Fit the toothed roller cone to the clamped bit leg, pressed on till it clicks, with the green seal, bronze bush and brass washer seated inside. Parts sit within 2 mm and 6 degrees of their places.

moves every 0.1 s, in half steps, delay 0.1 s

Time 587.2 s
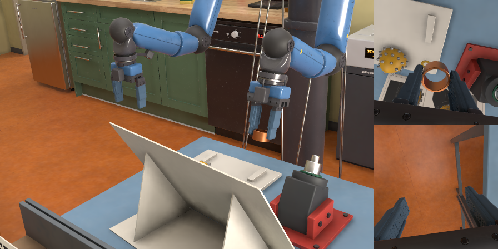C524 R448628600500600500576500435094e503592653 L543624519478594475575500434043e601599593

L556472438487500511500
L552478440486500509500
L547486444488500509500
L542494448490500508500
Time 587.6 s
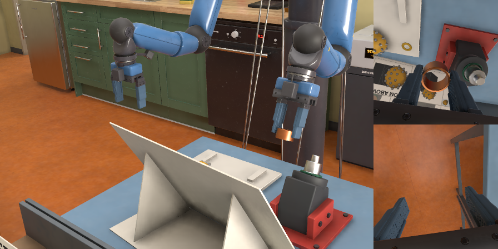C524 R448628600500600500576500435094e503592653 L554619507472590467575500434043e604599591

L540500453492500507500
L537502458
L537504462
L532504471
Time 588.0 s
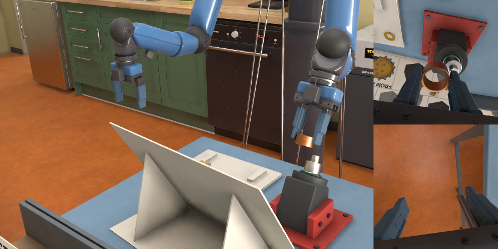C524 R448628600500600500576500435094e503592653 L564619495467587463575500434043e606598587

L524502480
L513500489
hold
hold
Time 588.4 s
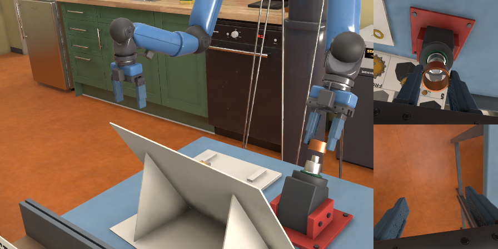C524 R448628600500600500576500435094e503592653 L568619491467587463575500434043e607597585

hold
hold
L498504501
L497510499
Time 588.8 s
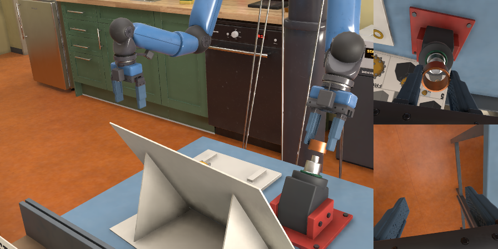C524 R448628600500600500576500435094e503592653 L568619491467587463575500434043e607597585

L496514495
L495516493
L495514493
L496510495
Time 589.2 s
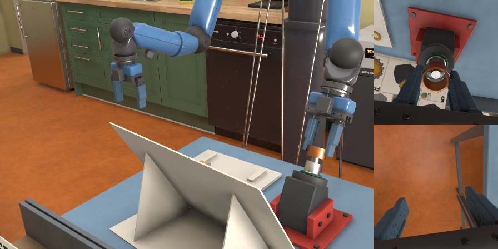C524 R448628600500600500576500435094e503592653 L567623490467587463575500434043e607597585

L497506499
hold
hold
hold
hold
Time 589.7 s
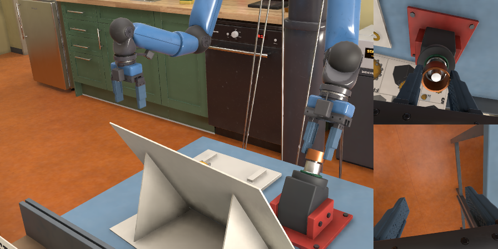C524 R448628600500600500576500435094e503592653 L566624490467587463575500434043e606597585

L500498500
L499498498
L499500496
L499502496
L499502498
L499504498
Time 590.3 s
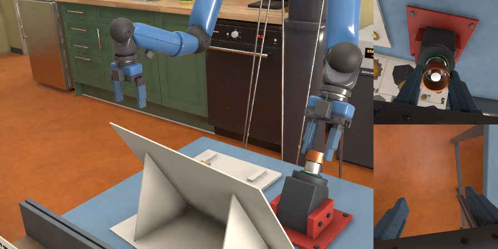C524 R448628600500600500576500435094e503592653 L566625489467587463575500434043e606597584

L497506497
L497506497
hold
hold
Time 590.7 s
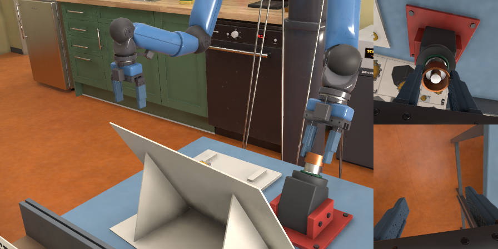C524 R448628600500600500576500435094e503592653 L565626488467587463575500434043e606597584

L500498500
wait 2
L499502498
L499504496
L497506497
L496508495
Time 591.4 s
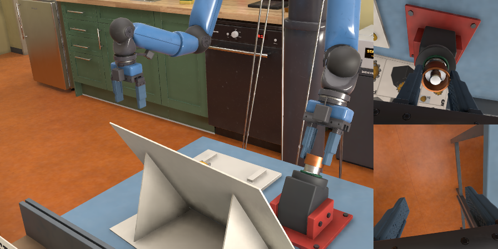C524 R448628600500600500576500435094e503592653 L565627488467587463575500434043e606597584

L496512495
L494510496
L495508498
L497506499
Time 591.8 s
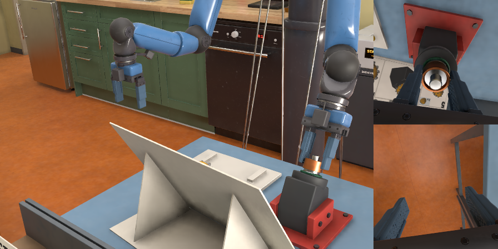C524 R448628600500600500576500435094e503592653 L564630487467587463575500434043e606597583

hold
hold
L500502500
L499502498
hold
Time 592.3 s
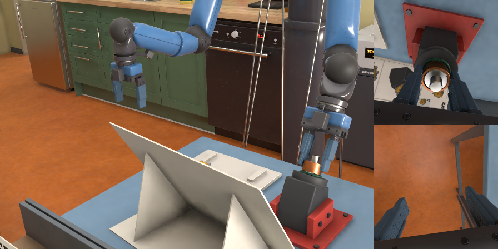C524 R448628600500600500576500435094e503592653 L564630487467587462575500434043e606597583

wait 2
L500502500500500500514
L500502500500500500509
hold
L500500500
hold
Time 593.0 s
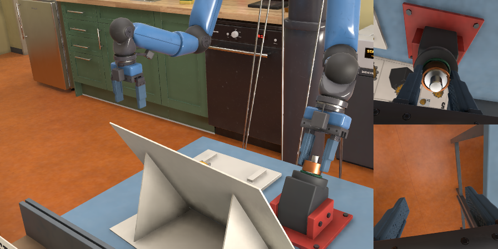C524 R448628600500600500576500435094e503592653 L564630487467587462575500434046e606597583

L501496502
L504494505
L505490507
L507486506
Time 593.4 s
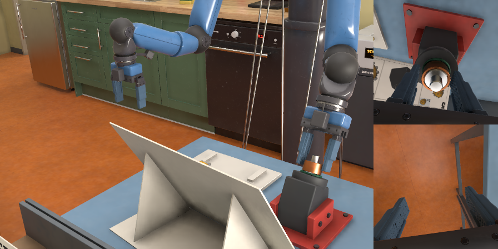C524 R448628600500600500576500435094e503592653 L564630487467587463575500434052e606597584

L507486506
L505486507
L504486505
hold
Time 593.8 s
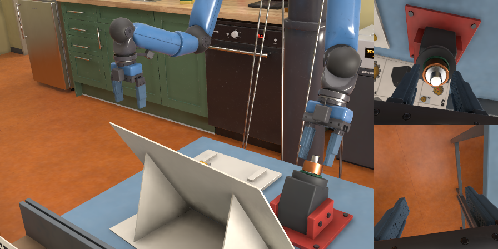C524 R448628600500600500576500435094e503592653 L565626488467587462575500434052e606597584

hold
hold
L507484506
L513470512
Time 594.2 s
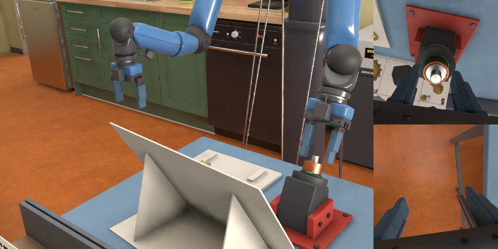C524 R448628600500600500576500435094e503592653 L566626489467587463575500434052e606597584

L515464516
L510466515
L498480511503500497500
L483498511508500493503
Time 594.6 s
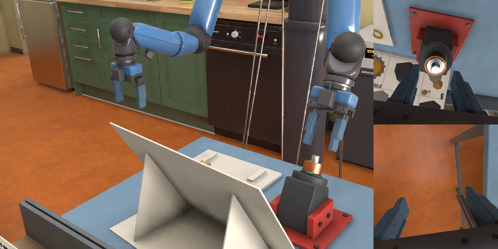C524 R448628600500600500576500435094e503592653 L568618492467587462575500434052e607598585

L460506518512500491500
R500500500 L439510525513500489500
L424512531514498486500
L414512537515498488503
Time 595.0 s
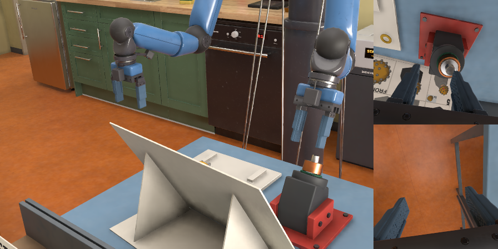C524 R448628600500600500576500435094e503592653 L558620496475592470575499434052e600596581

L417518536515500488503
L425526528517500487494
L427534521517500487500
L427538515517500487500
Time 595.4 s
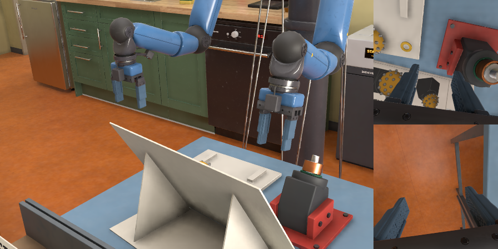C524 R448628600500600500576500435094e503592653 L540625503485597482576500435055e590592577

L435546514517500487504
L444552515515500488500
L456552513513500489500
L467548508511500489500
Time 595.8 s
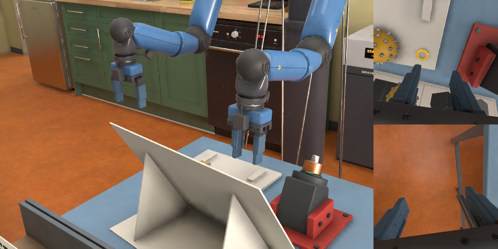C524 R448628600500600500576500435094e503592653 L526636507495600494576500435049e579585570

L477548507510500492500
L484550504
L488548502502500499503
L492546501
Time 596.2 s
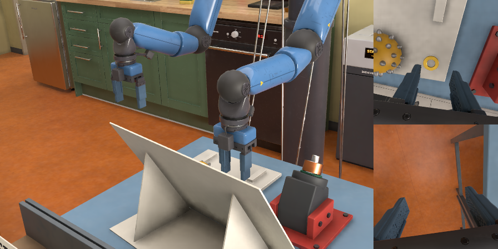C524 R448628600500600500576500435094e503592653 L521647508500600500576499435049e574580567

L494538500
L496530501
L497514499500500500503
L499504498500500500495
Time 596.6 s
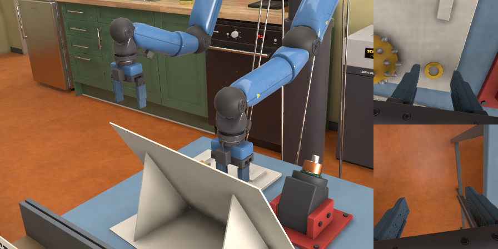C524 R448628600500600500576500435094e503592653 L520655508501600500576500435052e573578565

hold
hold
hold
hold
L498502501
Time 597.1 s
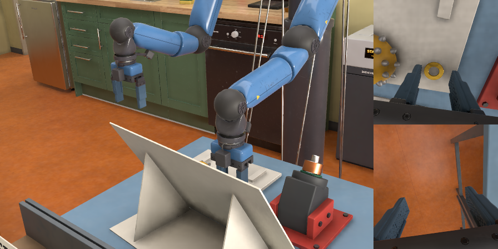C524 R448628600500600500576500435094e503592653 L520655508501600500576500435047e572578565

L498504501500500500503
L496508501
L496510501500500500497
L496510501
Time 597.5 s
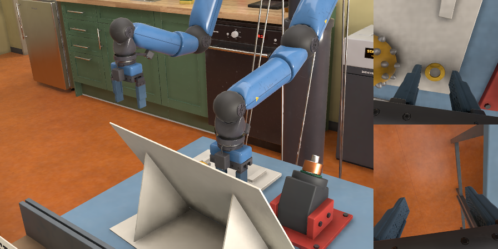C524 R448628600500600500576500435094e503592653 L519657508501600500576500435050e571577564

L496510501498500501493
L498510501
L500508500
hold
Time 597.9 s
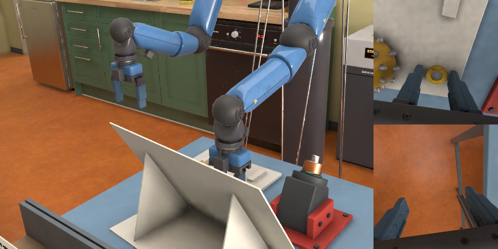C524 R448628600500600500576500435094e503592653 L518659508501600499576499435043e570576564

hold
L500500500500500500484
hold
hold
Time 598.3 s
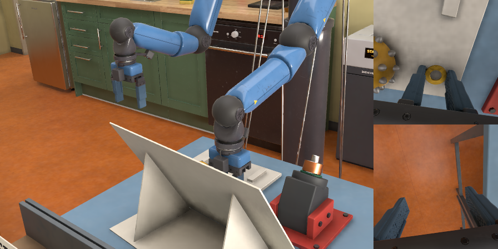C524 R448628600500600500576500435094e503592653 L518660508501600500576499435034e570576564

hold
hold
L500500500500500500490
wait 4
L500488500
L502474499
L504464499
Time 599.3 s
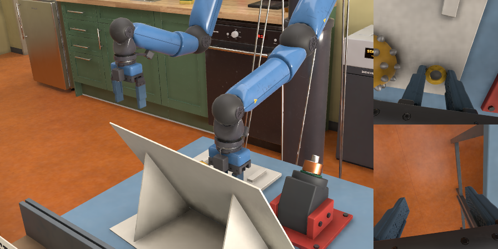C524 R448628600500600500576500435094e503592653 L518657508500600499576499435034e571577565

L504458499
L504454500497500503500
L505452502494500507500
L513448501490500508500
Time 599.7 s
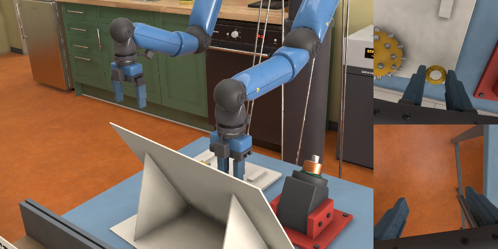C524 R448628600500600500576500435094e503592653 L519647508498600497576500435034e575581568

L523444498489500511500
L535444497487500511500
L548446497487500511500
L560448494487502511500
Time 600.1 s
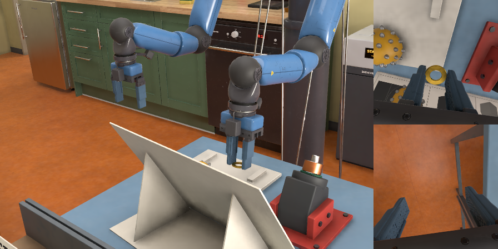C524 R448628600500600500576500435094e503592653 L527634507489599487576500435034e584589575

L562450489485502512500
L562460483485500512500
L564470478485500512500
L565476473485500512500
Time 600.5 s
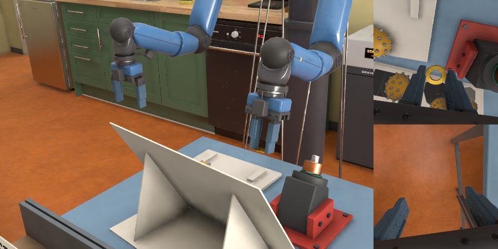C524 R448628600500600500576500435094e503592653 L539626504481596478575500434034e592593580

L564478471485500512500
L564482471485500512500
L563486474487500511500
L557492476489500511500
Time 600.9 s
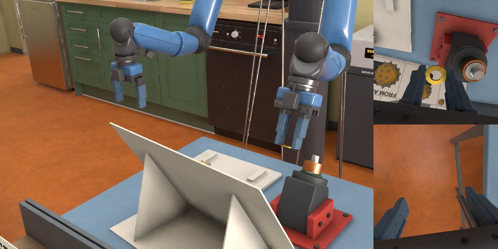C524 R448628600500600500576500435094e503592653 L553622498472590468575500434034e601597584

L548496475490500508500
L538498477493500505500
L533496481
L528496485
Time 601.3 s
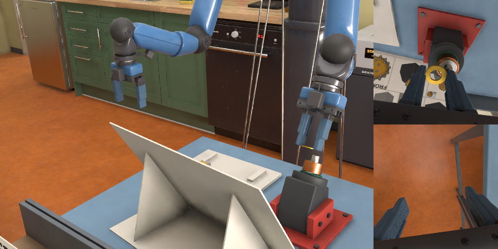C524 R448628600500600500576500435094e503592653 L564621493467587463575500434034e606598587

L523498487
L512498491
L505498496
hold
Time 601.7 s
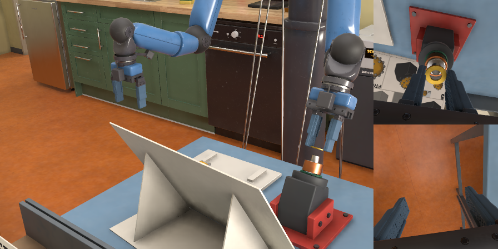C524 R448628600500600500576500435094e503592653 L568620491467587463575500434034e607597585

hold
L498504501
L497506499
L497508497
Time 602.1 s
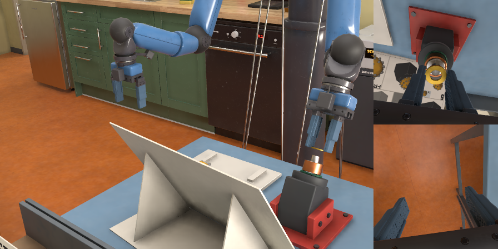C524 R448628600500600500576500435094e503592653 L567621490467587463575500434034e607597585

L493508494
L494508496
L497506497
hold
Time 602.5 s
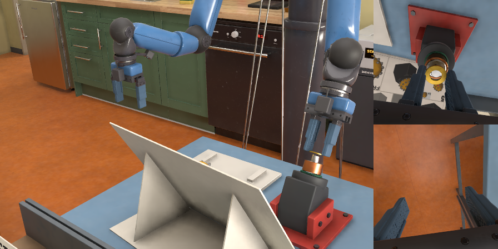C524 R448628600500600500576500435094e503592653 L566623489467587463575500434034e606597584

hold
hold
L502502499
hold
L500502500
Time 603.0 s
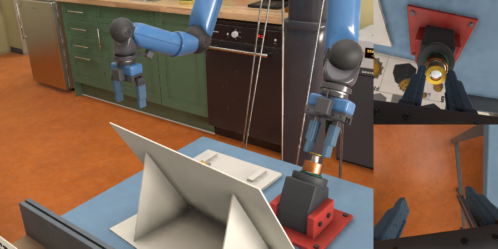C524 R448628600500600500576500435094e503592653 L566623489467587463575500434034e606597584

hold
L498502501
L497504499
L499504498
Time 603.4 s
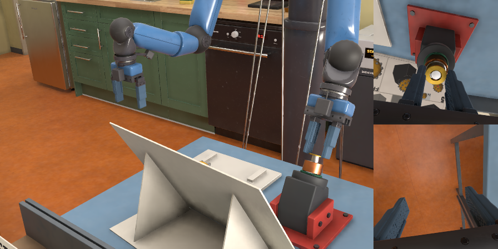C524 R448628600500600500576500435094e503592653 L566624489467587463575500434034e606597584

L497504499
hold
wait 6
L498502501
L498504501
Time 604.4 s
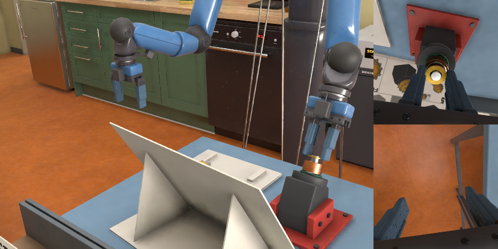C524 R448628600500600500576500435094e503592653 L566624489467587462575500434034e606597584

L497508497
L496510495
L497508497
L497504499
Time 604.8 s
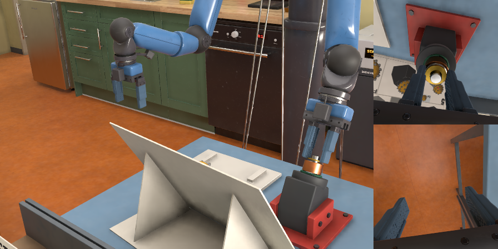C524 R448628600500600500576500435094e503592653 L565626488467587463575500434034e606597584

L499502498
hold
hold
hold
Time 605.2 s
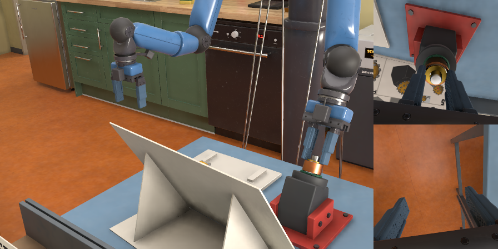C524 R448628600500600500576500435094e503592653 L565627488467587462575500434034e606597584

L500502500500500500514
L500502500500500500511
hold
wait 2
L500498500
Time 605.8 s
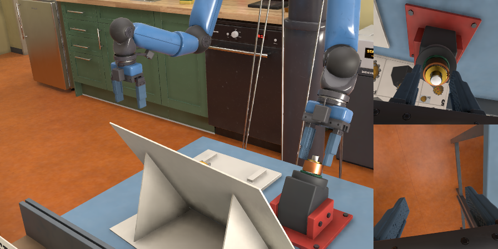C524 R448628600500600500576500435094e503592653 L565627488467587463575500434045e606597584

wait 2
L501498502
hold
L501496502500500500504
L504492505
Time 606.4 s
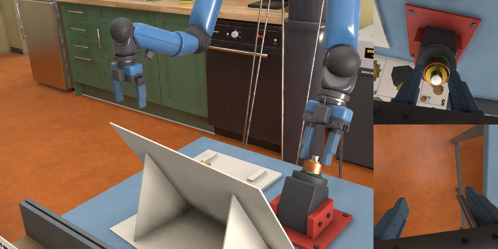C524 R448628600500600500576500435094e503592653 L565627488467587463575500434045e606597584

L507488506500500500510
L507484508
L505484509500500500505
L505488507
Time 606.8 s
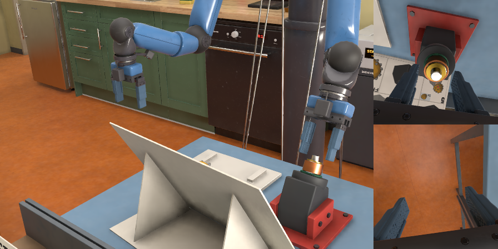C524 R448628600500600500576500435094e503592653 L566624489467587462575500434058e606597585

L504492505
hold
hold
hold
L503484507
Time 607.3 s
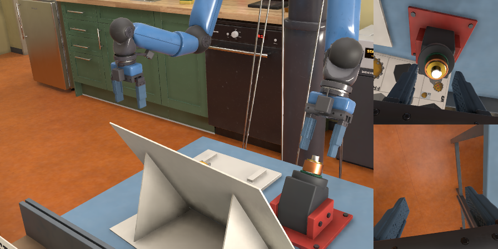C524 R448628600500600500576500435094e503592653 L567622490467587462575500434058e607597585

L507472512500500500504
L502480510
L492492507503502497509
L473500514506504493500
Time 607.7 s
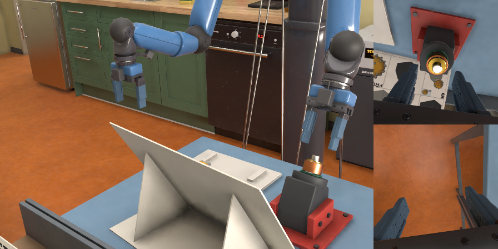C524 R448628600500600500576500435094e503592653 L567619492467587462575500434062e607598586

L455504523509504490506
L435508531511506489500
L419508535510508488507
L415508536512508487500
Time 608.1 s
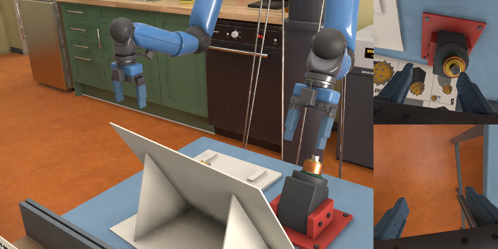C524 R448628600500600500576500435094e503592653 L558619497472591469573499431073e603597583

L418508538514508486508
L422508538514510486500
L424510537514510486506
L422514536512508487500
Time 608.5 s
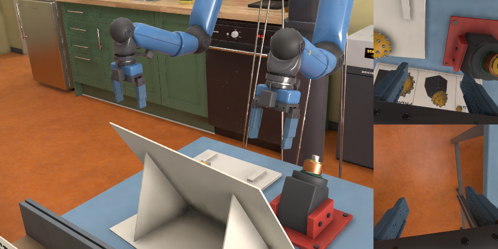C524 R448628600500600500576500435094e503592653 L540621505481596480568498426088e593593579

L422518536512508487500
L424522536514508486500
L427526534514508486500
L436528535512508487500
